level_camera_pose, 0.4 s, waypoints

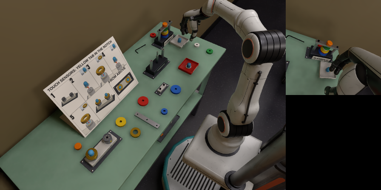R 258 772 1012, 1 100 -1, -40 1 92, 50, tips 21 31 176, 34 102 178, 9 102 178, -14 57 94, -30 56 84. Camera 1749, -2 81 59, 100 2 0
R564693503501600499460501592050t500500500i500500500m500500500r500500500l500500500

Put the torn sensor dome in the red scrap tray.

R564695518501600500450501586050r500500499
